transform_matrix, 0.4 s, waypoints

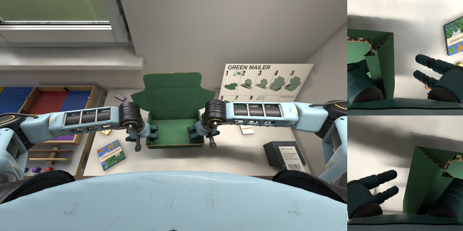R 324 -132 888, 2 1 -100, -17 99 1, 28, tips 19 -21 109, 19 24 109, -19 21 109, -19 -21 109. L 310 136 888, 0 -1 -100, -9 100 -1, 46, tips 19 25 109, 19 -37 119, -19 -39 120, -19 25 109. Base. Head 0 62. Camera 118 0 1473, 47 0 -88, 0 -100 0
right matrix: -0.985 -0.172 0.019 0.324 -0.172 0.985 0.013 -0.132 -0.021 0.009 -1.000 0.888; gripper: 0.028; thumb: 0.019 -0.021 0.109; index: 0.019 0.024 0.109; middle: -0.019 0.021 0.109; ring: -0.019 -0.021 0.109
left matrix: -0.996 -0.094 0.001 0.310 -0.094 0.996 -0.012 0.136 0.000 -0.012 -1.000 0.888; gripper: 0.046; thumb: 0.019 0.025 0.109; index: 0.019 -0.037 0.119; middle: -0.019 -0.039 0.120; ring: -0.019 0.025 0.109
base: 0.000 0.000 0.000
head: -0.001 1.083

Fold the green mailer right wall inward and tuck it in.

right matrix: -0.983 -0.185 0.011 0.322 -0.185 0.983 0.016 -0.139 -0.014 0.014 -1.000 0.865; gripper: 0.012; thumb: 0.019 -0.021 0.108; index: 0.019 0.002 0.096; ring: -0.019 -0.021 0.108
left matrix: -0.994 -0.106 0.001 0.311 -0.106 0.994 -0.009 0.142 -0.001 -0.009 -1.000 0.867; gripper: 0.031; index: 0.019 -0.032 0.118; middle: -0.019 -0.024 0.113
